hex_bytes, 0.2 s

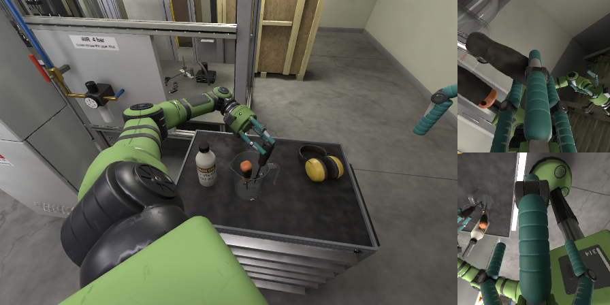R 281 174 151, 0 100 0, 60 0 -80, 102. L 117 422 422, 63 23 -74, 75 -41 52, 35. Camera 645, 0 73 68, 100 0 0

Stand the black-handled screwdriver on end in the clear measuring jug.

8008008008008008000008887AF81E800800800FFF
